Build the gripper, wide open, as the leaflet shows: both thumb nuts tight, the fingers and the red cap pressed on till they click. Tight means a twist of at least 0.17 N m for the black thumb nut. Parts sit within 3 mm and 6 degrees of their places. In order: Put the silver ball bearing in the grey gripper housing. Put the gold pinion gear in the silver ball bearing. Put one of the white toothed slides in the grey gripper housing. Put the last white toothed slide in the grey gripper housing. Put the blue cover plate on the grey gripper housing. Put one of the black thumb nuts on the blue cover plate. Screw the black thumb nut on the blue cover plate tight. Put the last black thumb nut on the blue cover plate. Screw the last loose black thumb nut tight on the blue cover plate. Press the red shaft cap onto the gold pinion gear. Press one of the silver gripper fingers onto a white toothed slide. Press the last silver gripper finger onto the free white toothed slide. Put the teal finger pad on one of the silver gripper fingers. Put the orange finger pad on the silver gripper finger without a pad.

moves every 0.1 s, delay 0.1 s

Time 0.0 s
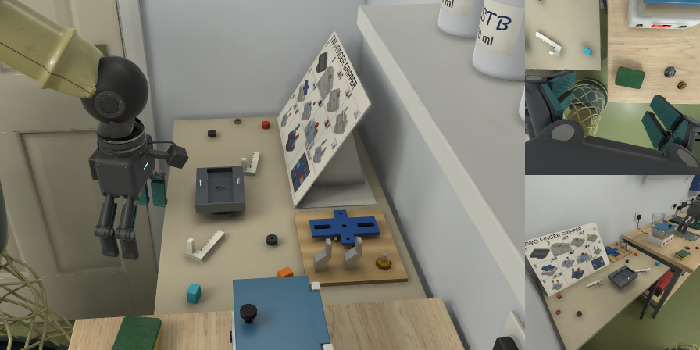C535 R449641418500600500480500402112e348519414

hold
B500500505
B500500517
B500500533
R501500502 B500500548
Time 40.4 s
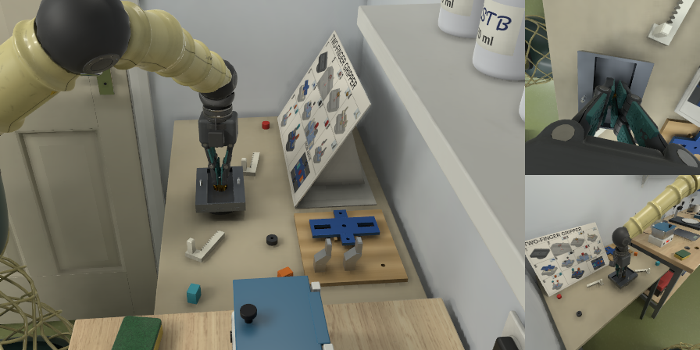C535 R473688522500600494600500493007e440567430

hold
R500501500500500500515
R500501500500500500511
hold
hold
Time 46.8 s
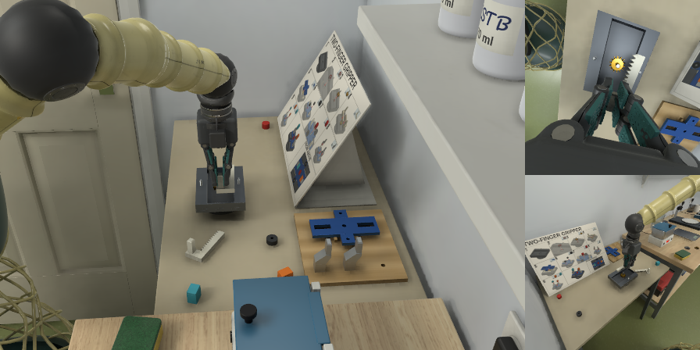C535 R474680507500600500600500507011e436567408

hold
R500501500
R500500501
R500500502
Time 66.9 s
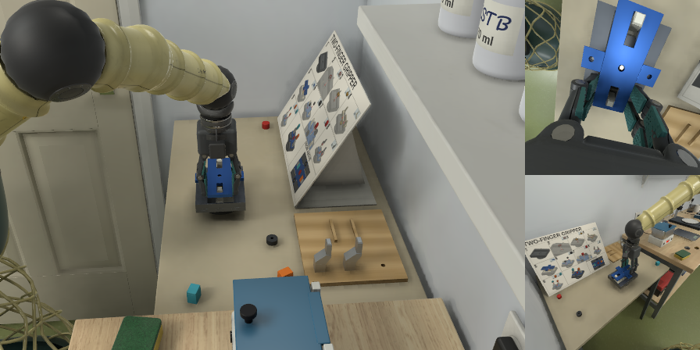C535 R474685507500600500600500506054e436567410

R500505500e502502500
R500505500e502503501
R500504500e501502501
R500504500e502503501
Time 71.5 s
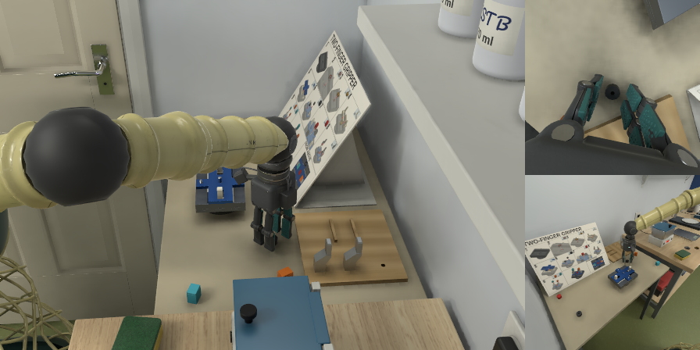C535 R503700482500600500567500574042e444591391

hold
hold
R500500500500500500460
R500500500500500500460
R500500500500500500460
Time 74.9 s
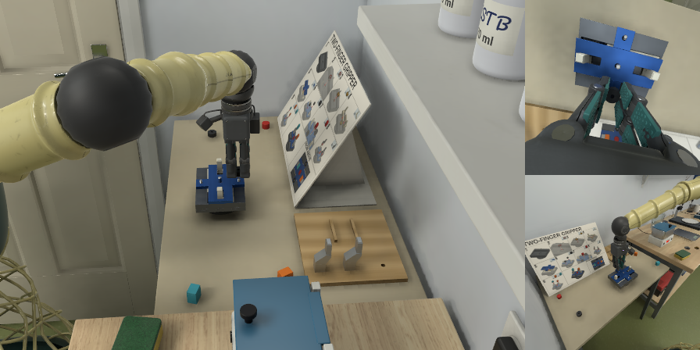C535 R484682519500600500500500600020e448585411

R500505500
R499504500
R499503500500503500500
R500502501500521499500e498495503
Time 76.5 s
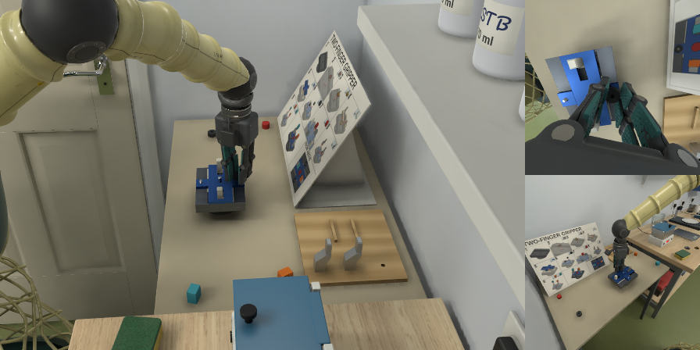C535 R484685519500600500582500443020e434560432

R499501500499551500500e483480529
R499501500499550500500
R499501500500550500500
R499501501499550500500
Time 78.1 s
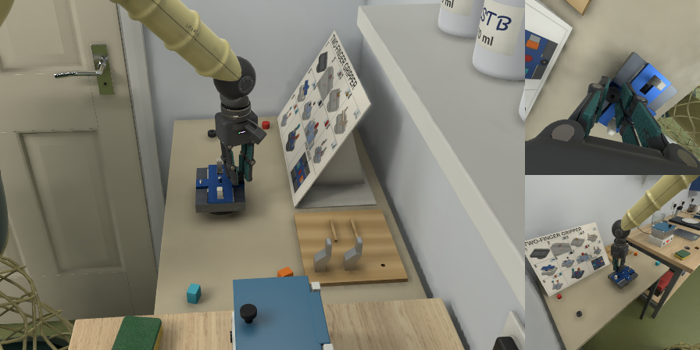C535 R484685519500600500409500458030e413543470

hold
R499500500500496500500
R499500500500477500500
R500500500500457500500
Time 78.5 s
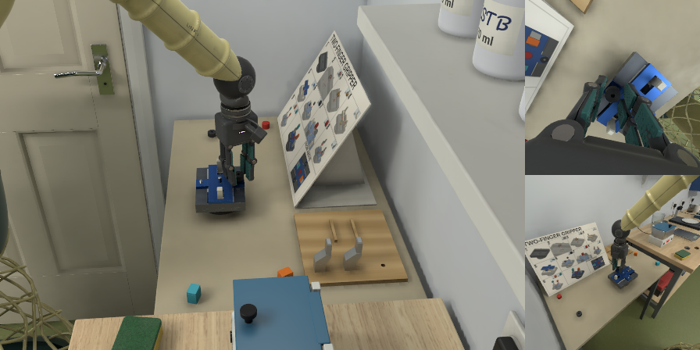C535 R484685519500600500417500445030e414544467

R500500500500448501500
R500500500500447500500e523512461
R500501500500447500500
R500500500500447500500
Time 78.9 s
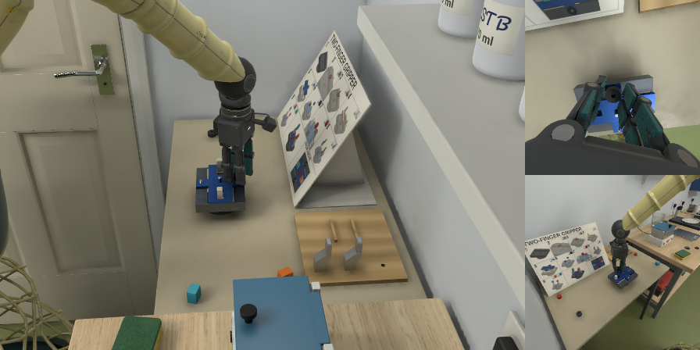C535 R484685519500600500472500404030e421547455

R500500501500447500500e521518465
R499500501500447500500
R500501500500447500500
R500500499500448500500e519523469
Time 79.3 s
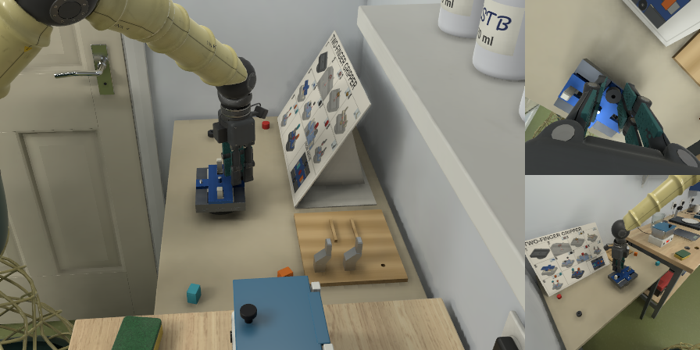C535 R484685519500600500551500414030e430554440

R500500500500447500500
R500500500500447500500
R499500501500448500500e516524477
R499500501500447500500
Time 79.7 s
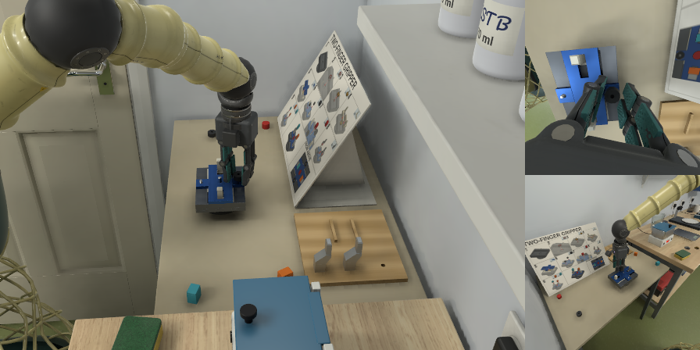C535 R484685519500600500599500489030e440567425

R500501499500447500500e513524480
R500500500500447500500
R499500500500447500500e511523484
R500500501500447500500
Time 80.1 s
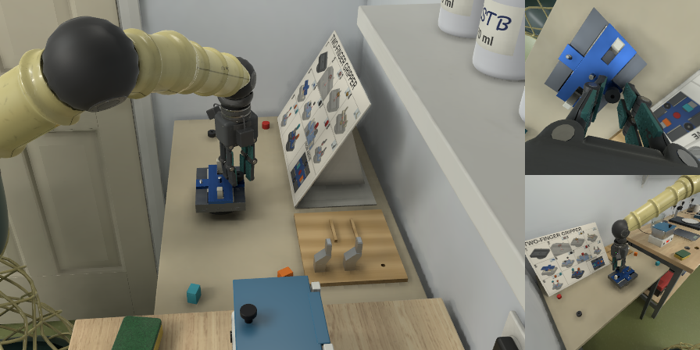C535 R484685519500600500576500565030e445577417

R500501500500447500500e510522487
R500500500500447500500
R500500500500447500500e508520490
R500500501500448500500
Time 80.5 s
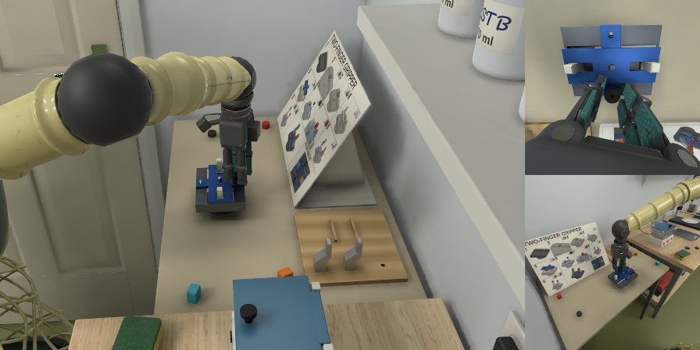C535 R484685519500600500515500599030e448584413

R500501500500448500500e507519492
R499500500500451500500
R499500500500469500500e504511495
R500499501500489500500
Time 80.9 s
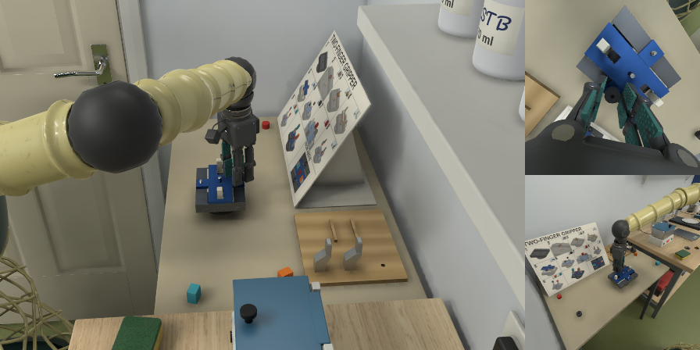C535 R484685519500600500442500581030e451593408

R500500500
R500500500500500500470
hold
hold
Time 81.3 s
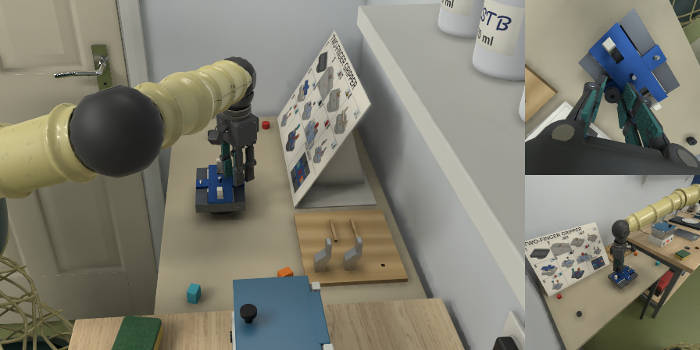C535 R484685519500600500440500580025e451593408

hold
R500500501500503500500
R500500501500520500500
R500500500500540500500e496488506
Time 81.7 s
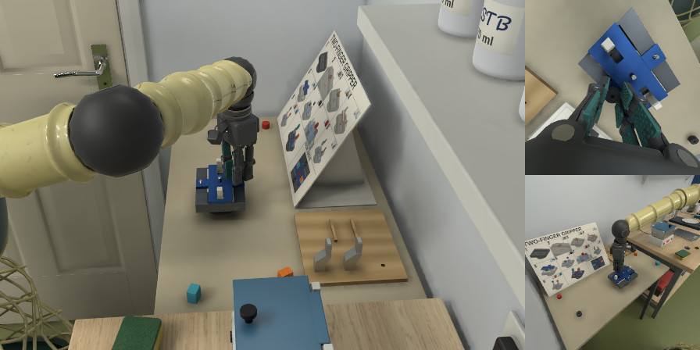C535 R484685519500600500452500587022e451592409

R500500500500550500500
R500500500500551500500e493482509
R500500501500551500500e494484510
R500500501500552500500
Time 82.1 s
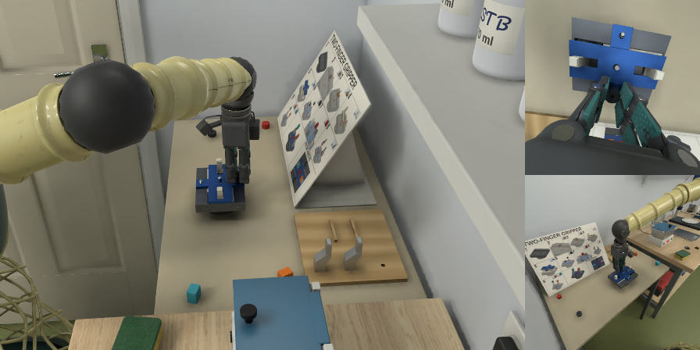C535 R484685519500600500526500596022e448584412

R500499501500553500500e492480512
R499499501500553500500
R499499501500553500500e490479515
R499499501499554500500
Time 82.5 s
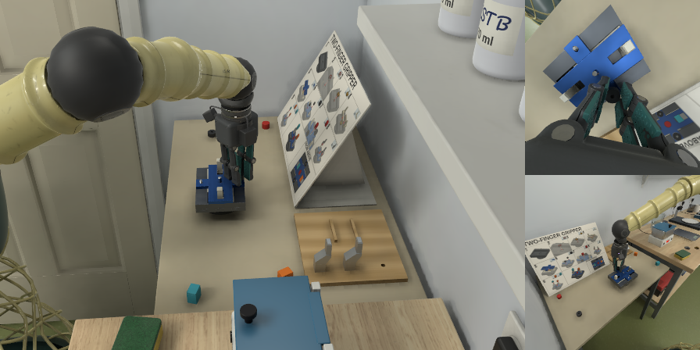C535 R484685519500600501583500555021e445577416

R499499501500554500500e488477518
R499499501500554500500
R499499500499554500500e486477522
R499500500499554500500
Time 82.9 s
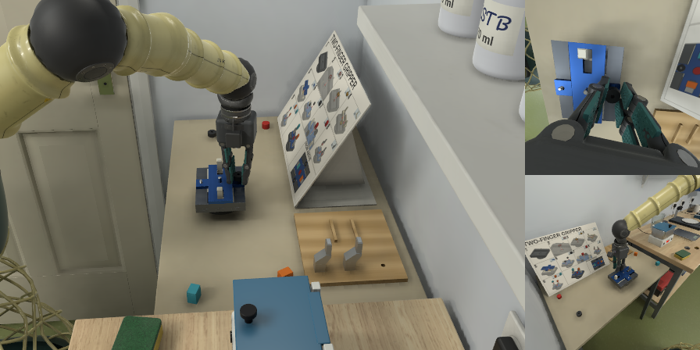C535 R484685519500600500597500475021e440567424

R499500500500554501500
R499499501500554500500e483477528
R499499501499554500500
R499499501500554501500
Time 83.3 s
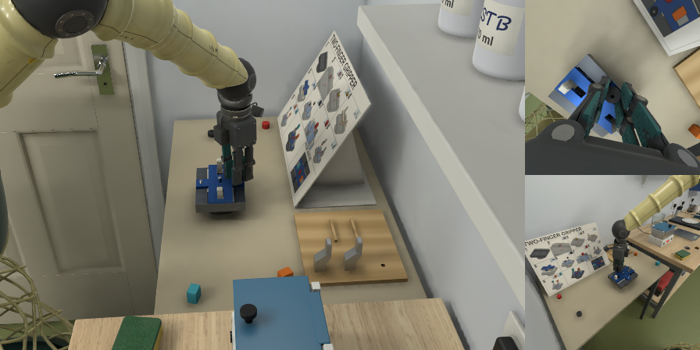C535 R484685519500600500538500407021e431555439

R499499501500554500500e480481533
R499499501499554500500
R499499501500554500500
R500499501500554500500e478487537
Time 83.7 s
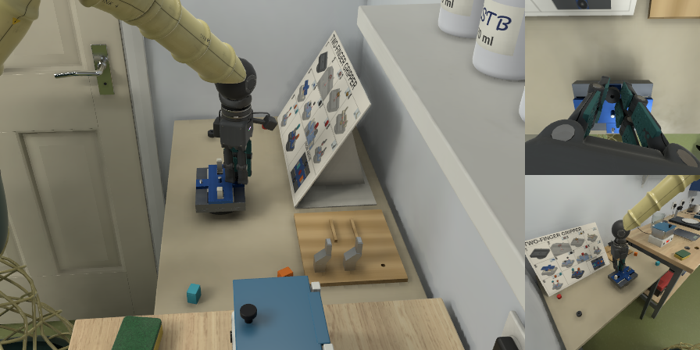C535 R484685519500600501457500410021e421547455

R500499500499554500500
R499499500499553500500e478491538
R499499501499540500500
R499499501499518500500
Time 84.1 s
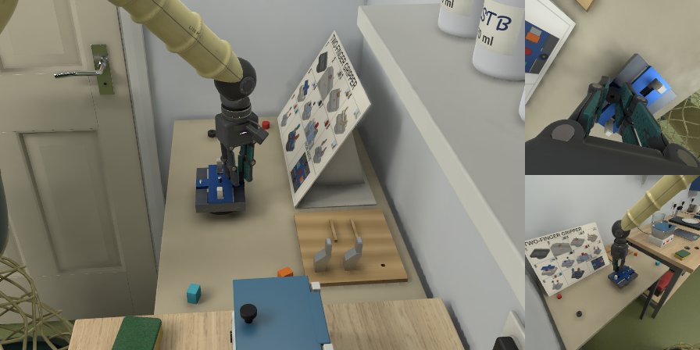C535 R484685519500600500409500458021e415544467

hold
hold
R500498500500499500515
R500498501500499500509
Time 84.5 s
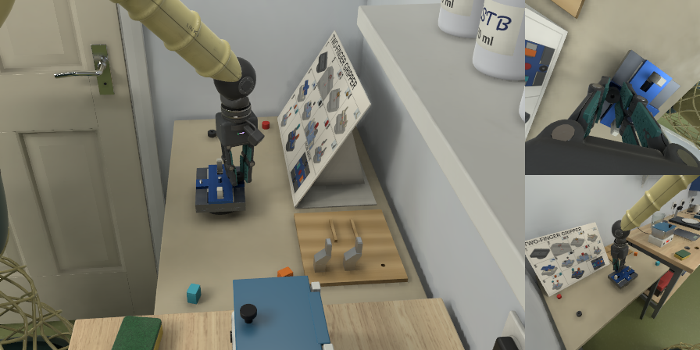C535 R484685519500600500406500466021e413543470

hold
R499500500
R499501499500495500500
R500501500500475500500
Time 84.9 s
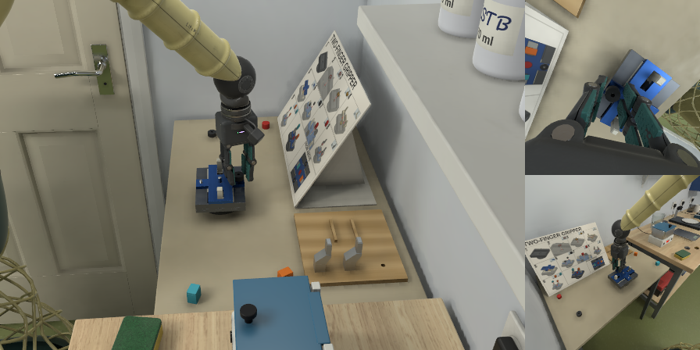C535 R484685519500600500407500463030e413543470

R500500500500455500500
R500500499500447500500e523510460
R500500500500446500500
R500500500500446500500
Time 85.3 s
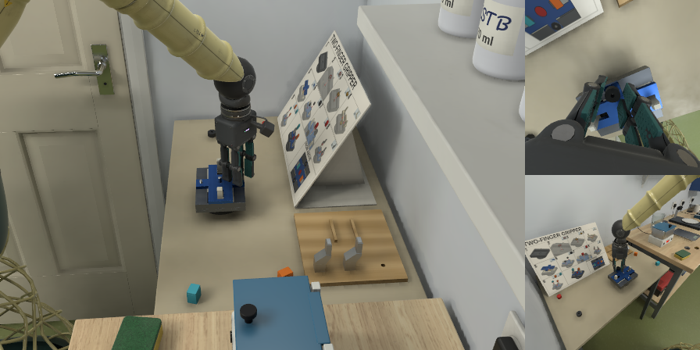C535 R484685519500600500458500409030e422547454

R500499500500446500500e522517463
R500500500500446500500
R500500499500447500500e521521466
R499500500500447500500
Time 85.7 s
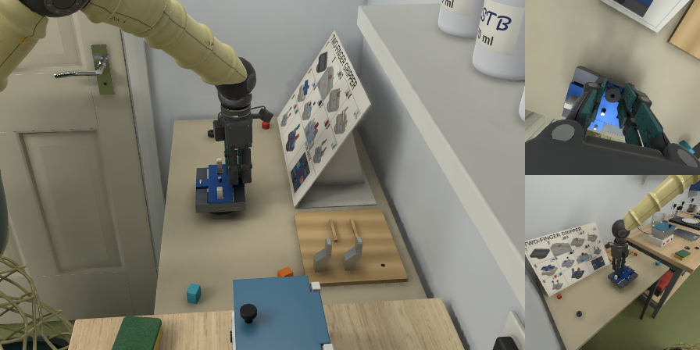C535 R484685519500600500539500408030e431555438

R499501501500446500500
R500501501500446500500e519525473
R500500501500446500500
R500500500500447500500e515525477
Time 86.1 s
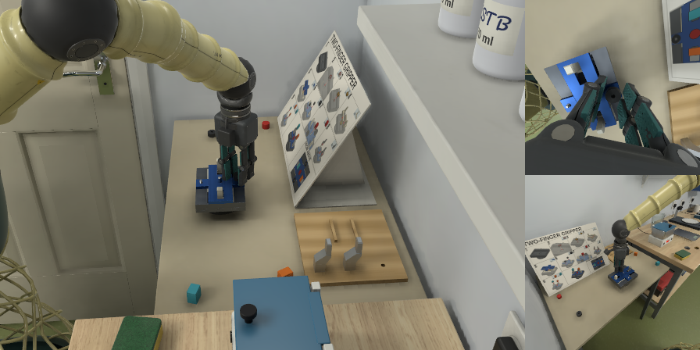C535 R484685519500600500594500467030e438565426

R499500500500446500500
R500500500500446500500e513524481
R500500500500446500500
R500501500500446500500e512524485
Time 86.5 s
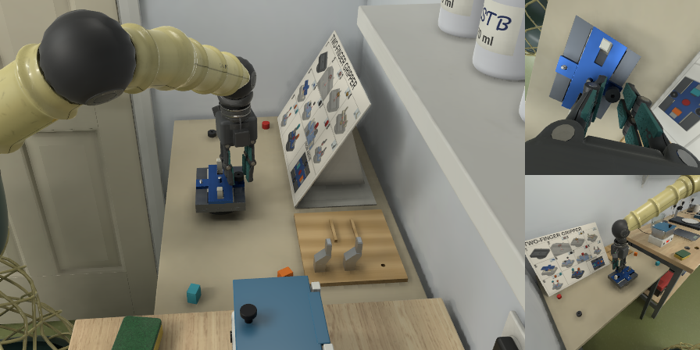C535 R484685519500600500588500547030e444575418

R499501501500446500500
R500500501500447500500e510522488
R500500501500448500500
R500501500500449500500e507519491
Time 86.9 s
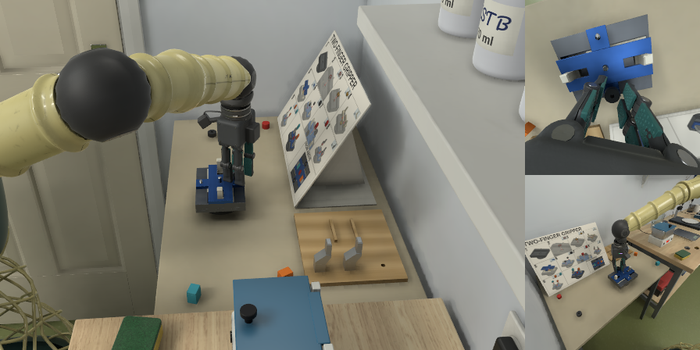C535 R484685519500600500535500594030e447583413

R500500500500449500500
R500499500500449500500e506518491
R499499500500450500500
R499501500500466500500
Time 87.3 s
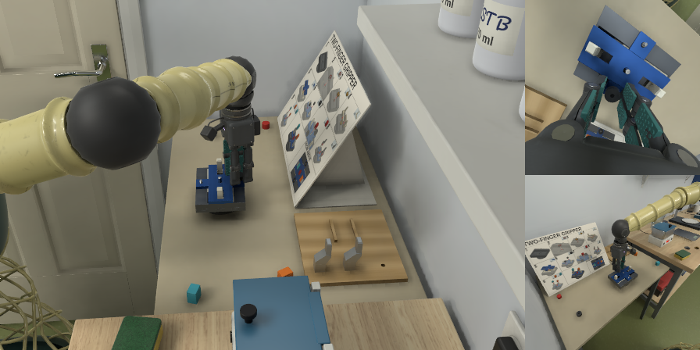C535 R484685519500600500451500587030e451592409

R500501500500487500500
R500500501500498500500
R500499500500500500470
hold
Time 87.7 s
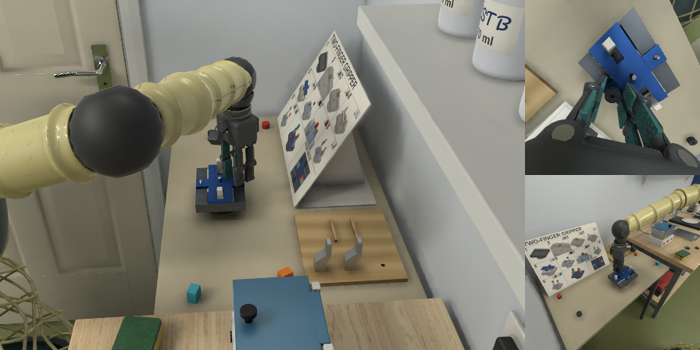C535 R484685519500600500440500580030e451593408

hold
hold
R500500500500502500500
R500500500500518500500e500498502
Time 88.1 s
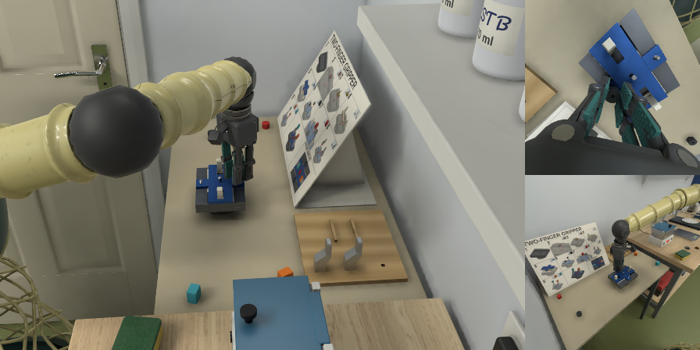C535 R484685519500600500441500581021e451593408

R500500500500538500500
R499500500500548500500e495485507
R499500500500551500500
R500500500500551500500e494483509
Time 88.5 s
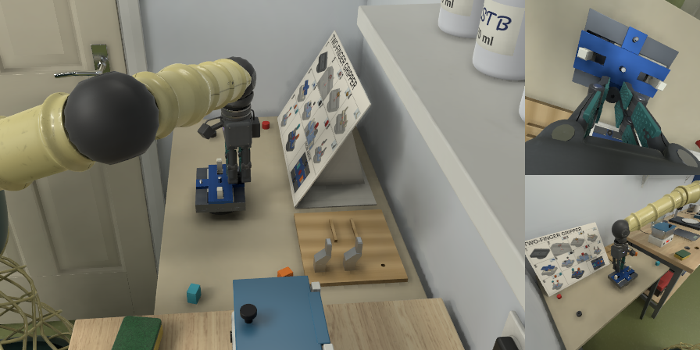C535 R484685519500600500504500600021e449587411

R500500500500551500500
R500500500500551500500e492482510
R499500500500551500500
R499500500500551500500e491480513
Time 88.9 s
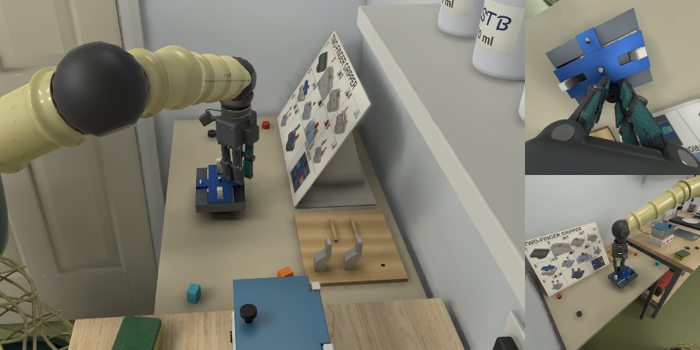C535 R484685519500600501573500568020e445579415

R499500500499551500500
R499500500499551500500e490479516
R499500500500550500500
R499500500500550500500
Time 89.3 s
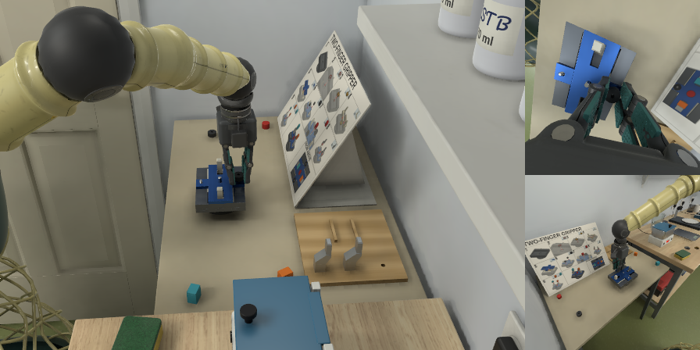C535 R484685519500600501600500496020e441570422

R499500500499551501500e487478521
R499500500499551501500
R499499500500551500500e485478525
R499499500500551500500
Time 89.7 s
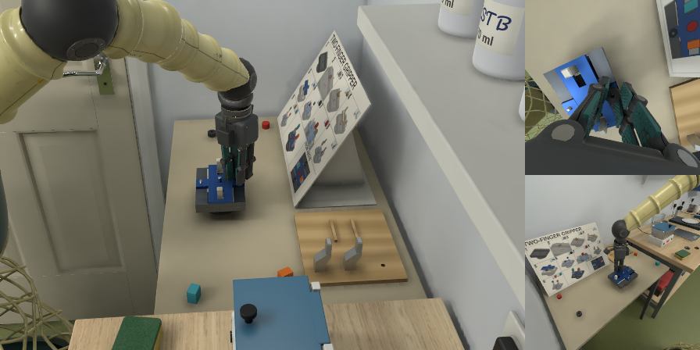C535 R484685519500600500568500427020e435560432

R499499500500551500500
R499499500499551500500e482481530
R499499500499551500500
R499499500499551500500
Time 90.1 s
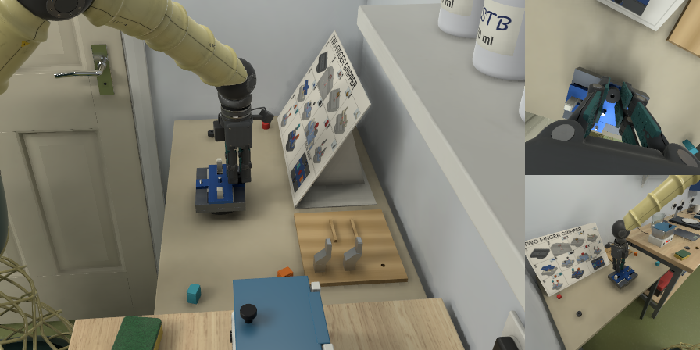C535 R484685519500600501497501400020e427551445

R499499500499551500500
R499499500499551500500e480487535
R499499500499550500500
R499499500499550501500
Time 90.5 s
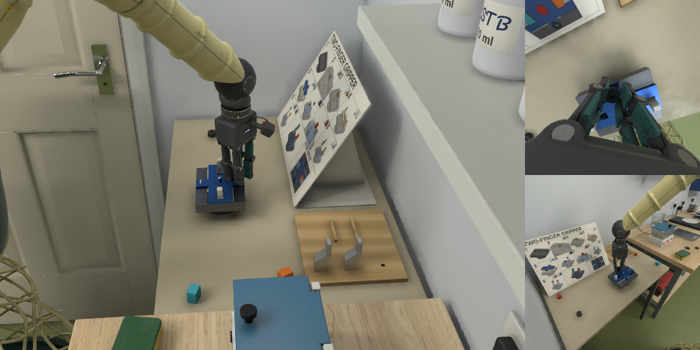C535 R484685519500600501434501425020e421546456

R499499500499549501500
R499499500499533500500
R499498500499513500500
hold
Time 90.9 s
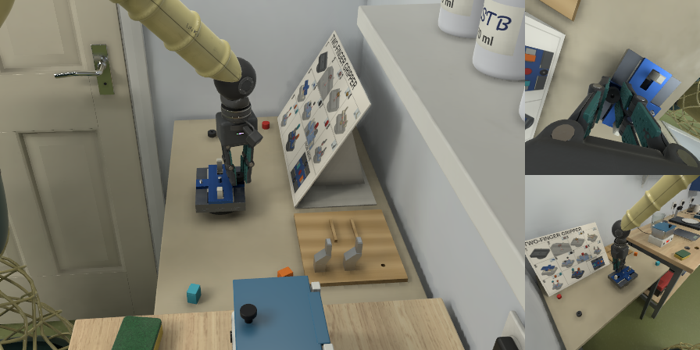C535 R484685519500600500403500475020e412543471

hold
R499498500500499500514
R499498500500499500509
hold
